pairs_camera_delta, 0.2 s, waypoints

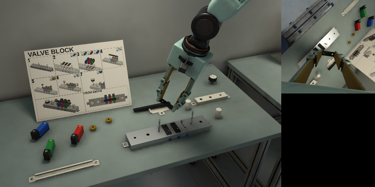R 106 26 1094, -28 71 64, -80 -55 25, 57. Camera 823, 1 -81 -58

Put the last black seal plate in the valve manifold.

position x=+16 y=-3 z=+1 rotation rx=-3.1 ry=+8.2 rz=+2.1 grip=-10
